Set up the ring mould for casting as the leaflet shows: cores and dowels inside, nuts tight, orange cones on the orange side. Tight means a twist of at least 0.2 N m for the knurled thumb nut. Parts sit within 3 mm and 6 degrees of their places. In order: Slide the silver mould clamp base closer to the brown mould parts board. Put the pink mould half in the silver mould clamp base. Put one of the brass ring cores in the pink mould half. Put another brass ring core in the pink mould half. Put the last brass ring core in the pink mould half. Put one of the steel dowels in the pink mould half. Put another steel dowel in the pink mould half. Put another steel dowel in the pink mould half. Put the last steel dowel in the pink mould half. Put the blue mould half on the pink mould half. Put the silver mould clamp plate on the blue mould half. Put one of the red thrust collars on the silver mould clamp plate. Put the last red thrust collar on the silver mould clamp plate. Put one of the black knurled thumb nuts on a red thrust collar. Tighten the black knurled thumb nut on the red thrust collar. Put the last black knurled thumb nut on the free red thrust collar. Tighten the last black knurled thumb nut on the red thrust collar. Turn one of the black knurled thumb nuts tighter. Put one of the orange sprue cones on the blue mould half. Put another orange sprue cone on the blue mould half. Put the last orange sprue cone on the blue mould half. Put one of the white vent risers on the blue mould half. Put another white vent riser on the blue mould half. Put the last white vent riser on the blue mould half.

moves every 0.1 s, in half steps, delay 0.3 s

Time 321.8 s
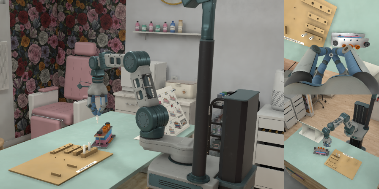C511 R444617708500600501579500562007t500486657i513500657m500513657r486500657e494543654

R506542587500504500500
R503546573
R503544554i488500494r515500492
R505542542
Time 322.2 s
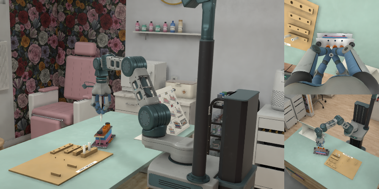C511 R447622730500600500580500560007t500486657i513500657m500513657r486500657e491551671

R502532524
R501522511
R499510504
R500504500502502501500
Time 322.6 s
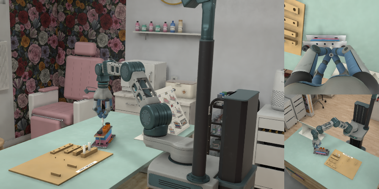C511 R448631741500600499581500559008t500486657i513500657m500513657r486500657e489558682

hold
hold
hold
R500502500
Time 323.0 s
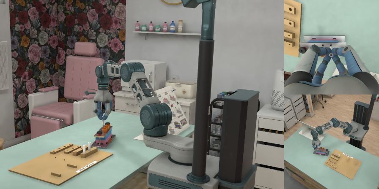C511 R448633742500600500581500559008t500486657i513500657m500513657r486500657e489559683

R499504497
R497508497
R498510499
R500512500
R500512500
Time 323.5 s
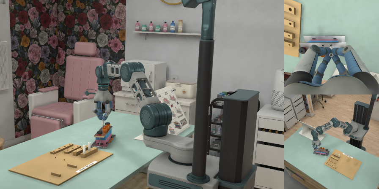C511 R447634741500600501581500559008t500486657i513500657m500513657r486500657e489559683

R501512498
R501512498
R500510500i488500493
R500510500
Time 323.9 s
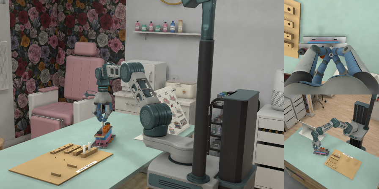C511 R447636741500600500581500559004t500488656i511500656m500511656r488500656e488560683

R500512500
R501512498
R501508498
R500504500
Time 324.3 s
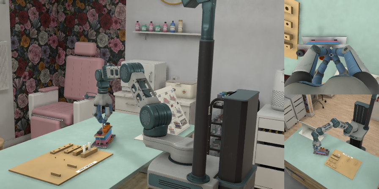C511 R447638741500600500581500559004t500488656i511500656m500511656r488500656e488560683

hold
R500500500
hold
Rt500507496i489500494m500489494r511500494
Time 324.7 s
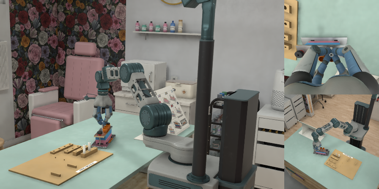C511 R447640741500600501581500558007t500486657i513500657m500512657r487500657e488560683

Rt500502499i496500498m500496498r504500498
Rt500499500i501500500m500501500r499500500
Rt500497500i503500500m500503500r497500500
Rt500495500i505500500m500505500r495500500
Rt500494500i506500500m500507500r494500500
Rt500497500r496500500
Rm500503500
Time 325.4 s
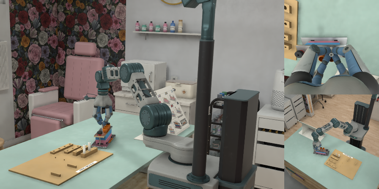C511 R447640741500600501581500559012t500483657i515500657m500515657r484500657e488560683

R500496500
R501480498
R499464491
R494458468500498500500
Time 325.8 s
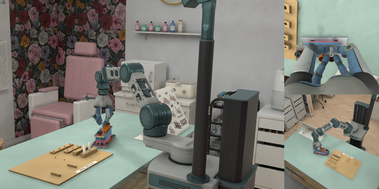C511 R447640741500600501581500559022t500479657i521500657m500521657r479500657e488560683

R489464439
R486472413
R484480397498498499500
R484490391498496499500
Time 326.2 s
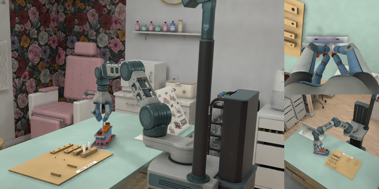C511 R447634738500600501581500559022t500479657i521500657m500521657r479500657e489557680

R485496389
R483500389500498500500
R483504389500496500500
R484510393
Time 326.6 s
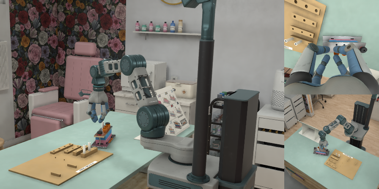C511 R443630718499600501580500561022t500479657i521500657m500521657r479500657e490548665

R484516397499498497500
R487520413
R489522433498498499500
R493520453
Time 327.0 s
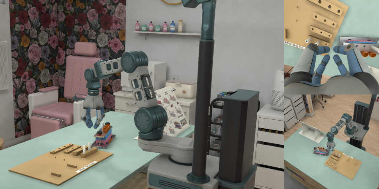C511 R440631694499600501578500562022t500479657i521500657m500521657r479500657e492543649

R494518468
R497512484
hold
hold
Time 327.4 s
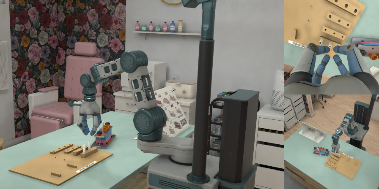C511 R437636678500600500578500563022t500479657i521500657m500521657r479500657e491542640

hold
R499512502
R499528502
R501538503
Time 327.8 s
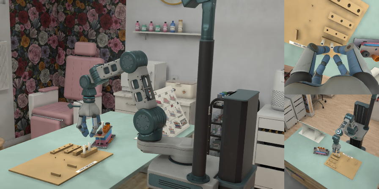C511 R437637677500600500578500563022t500479657i521500657m500521657r479500657e491542640

R501540503
R500538500
R500532500
R500524500
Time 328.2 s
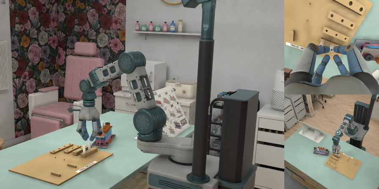C511 R437643677500600500578500563022t500479657i521500657m500521657r479500657e489543641

R500516500
R500508500
hold
R500500500
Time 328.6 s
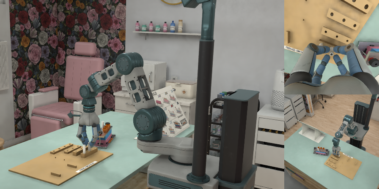C511 R437649677500600500578500563022t500479657i521500657m500521657r479500657e486544643

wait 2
Rt500504500i496500500m500495500r504500500
hold
Rt500504500i496500500r504500500
Rt500504500i496500500m500495500r504500500
Rt500504500i496500500m500495500r504500500
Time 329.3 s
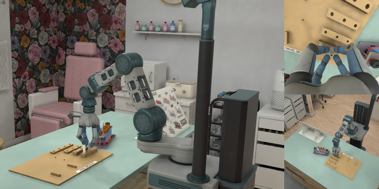C511 R437650677500600500578500563022t500480657i521500657m500521657r479500657e486545643

Rt500504500i496500500m500495500r504500500
Rt500499500i498500500m500500499r499500500
R500500500500498500500t500503498i495500497m500493496r505500497
Rt500507496i489500494m500487493r511500494
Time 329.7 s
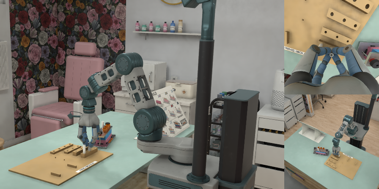C511 R437650677500600500578500563010t500485657i515500657m500515658r485500657e486544643

Rt500510495i486500492m500484492r516500492
Rm500485492r515500492
R500498500
R500486500r514500493
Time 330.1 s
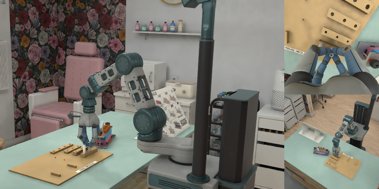C511 R437650677500600500577500564009t500486657i514500657m500514657r486500657e486544643

R500470500
R499452502
R500436506
R502422513
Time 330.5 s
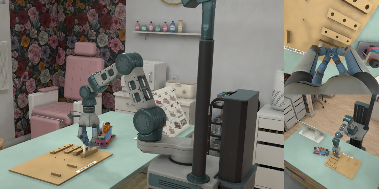C511 R437649677500600500577500564008t500486657i513500657m500513657r486500657e487544643

R503414522
R507412541500502500500
R511416561
R513436579498502499500
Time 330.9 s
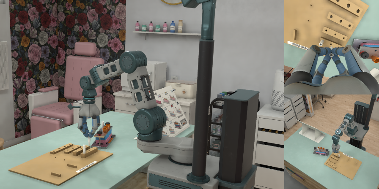C511 R437636679499600500577500564008t500486657i513500657m500513657r487500657e491542640

R513458591499504497500
R515486604
R519508610500504500500
R520528608
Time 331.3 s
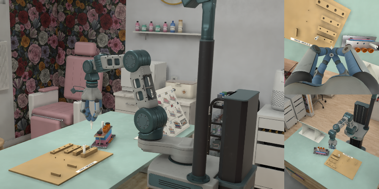C511 R439619690499600500578501563008t500486657i513500657m500513657r487500657e494541645

R516540601500502500500
R510546588502502501500
R508548575502502501500
R508544556502502501500
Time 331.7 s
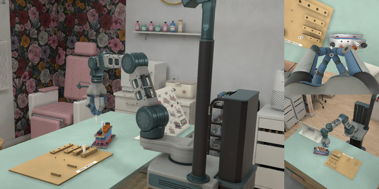C511 R442618710500600500580500561008t500486657i513500657m500513657r487500657e492546660

R507542541
R504532525
R500522513
R499510504
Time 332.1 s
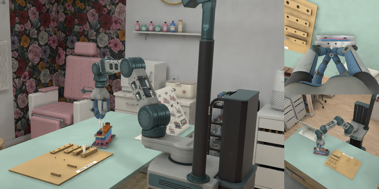C511 R445629729500600500580500559008t500486657i513500657m500513657r487500657e489553673

R500504500
hold
hold
R501502498
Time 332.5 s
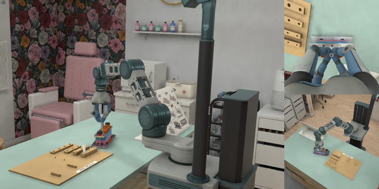C511 R445634732500600500581500559008t500486657i513500657m500513657r487500657e488555676

R501504498
R502506501
R502510501
R500510500
R498510499
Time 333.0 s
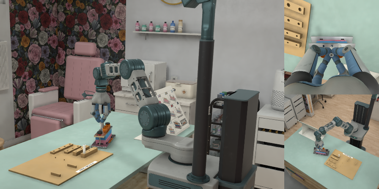C511 R446634732500600500581500559008t500486657i513500657m500513657r487500657e489555676

R498510499
R500510500
R502510501
R502510501
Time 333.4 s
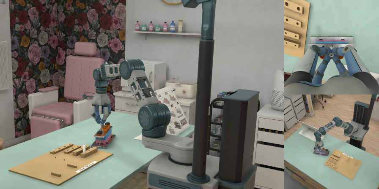C511 R446636732500600500581500559008t500486657i513500657m500513657r487500657e488555676

R500508500i490499495m500490495r510499494
R500508500i490499495r510499494
R500508500i490499495r510499494
Ri489499494r511499494
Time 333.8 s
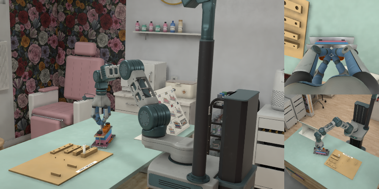C511 R446639732500600500581500559001t500489656i510500655m500509655r490500656e488556676

Ri489499494m500489494r511499494
Rt500508496i489498493r512498493
Ri488498493r512498493
Rt500506497i491499495m500491495r509499495
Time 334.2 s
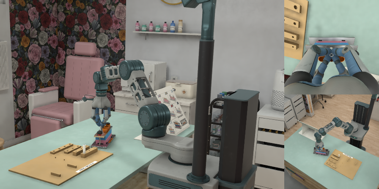C511 R446640732500600500581500559004t500488656i512500656m500511657r488500656e488556676

Rt500502498i496500498m500496498r504500498
Rt500499500i501500500m500500499r500500499
Rt500498500i502500500m500502500r498500500
Rt500496499i504500499m500504499r496500499
Rt500495500i505500500m500507500r494500500
hold
Rr497500501
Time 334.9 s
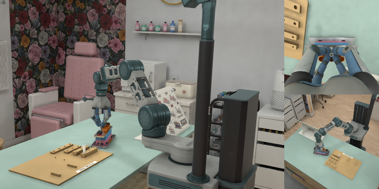C511 R446640732500600500581500559011t500484657i515500657m500514657r485500657e488556676

R501496498
R501482498
R498468495
R493460477
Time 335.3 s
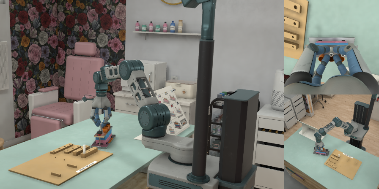C511 R446640732500600500581500559022t500480657i520500657m500521657r480500657e488556676

R490462454i501500500
R485468432
R482474416500498500500
R478482404
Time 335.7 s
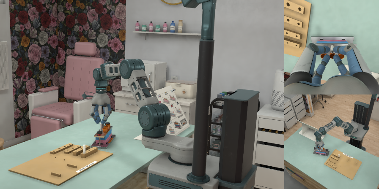C511 R445634730500600500581500559022t500480657i520500657m500521657r479500657e489554674

R477488399498498499500
R478496397498496499500
R480500398
R480504398
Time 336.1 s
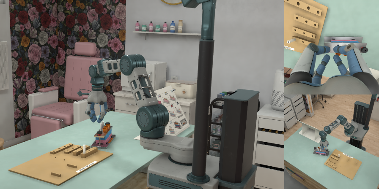C511 R441629713499600501580500560022t500480657i521500657m500521657r479500657e490547661

R480508398498498499500
R482514405498496499500
R482516416
R485520432500498500500
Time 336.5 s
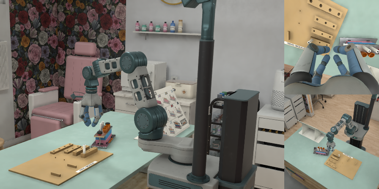C511 R437629691499600501579500561022t500480657i521500657m500521657r479500657e491543647

R490524448
R495524465
R496520480
R497514490
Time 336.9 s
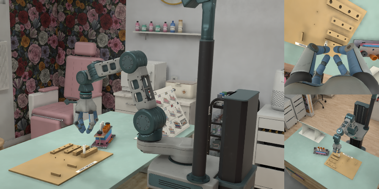C511 R433632673499600501578500563022t500480657i521500657m500521657r479500657e490542637

hold
hold
hold
R502512501
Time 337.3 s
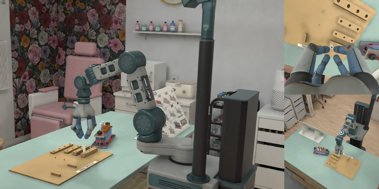C511 R432636668499600500578500563022t500480657i521500657m500521657r479500657e489542635

R503528503
R501540503
R501542503
R500538500
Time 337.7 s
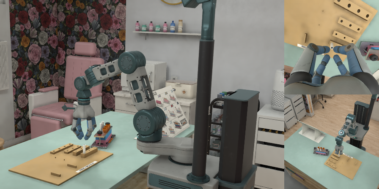C511 R432637668499600500578500563022t500480657i521500657m500521657r479500657e489542635

R500532500
R500526500
R500518500
hold
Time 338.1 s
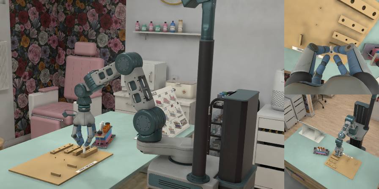C511 R432647668500600500578500563022t500480657i521500657m500521657r479500657e486544637

R500502500
hold
hold
Rt500504500i496500500m500495500r505500500
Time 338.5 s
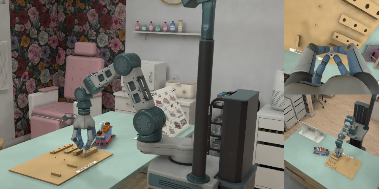C511 R432650668499600500578500563022t500480657i521500657m500521657r479500657e484545638

hold
Rt500504500i496500500m500495500r505500500
Rt500504500i496500500m500495500r505500500
Rt500504500i496500500m500495500r505500500
Rt500504500i496500500m500495500r505500500
Rt500501499i497500499m500497498r504500498
